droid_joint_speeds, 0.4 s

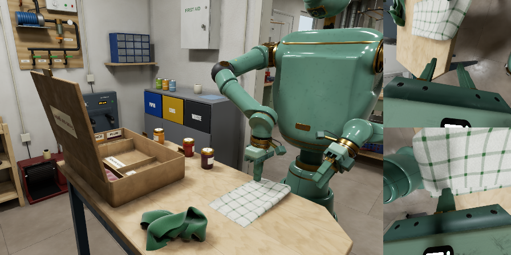R joints 84 9 -113 83 103 -76 10, 433 -14 19, 0 0 -100, 100 0 0, 0. L joints 14 51 -57 134 20 -74 0, 363 160 51, 64 -24 -73, -75 0 -66, 50. Torso joints 388. Base. Camera 1127 390 438, -65 -70 -30, -73 68 1

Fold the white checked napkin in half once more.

[0.01, -0.09, 0.00, -0.02, 0.02, -0.03, 0.07, 1.00, 0.00, 0.00, 0.00, 0.00, 0.00, 0.00, 0.00, 0.55, 0.000, 0.000, 0.000, 0.000]
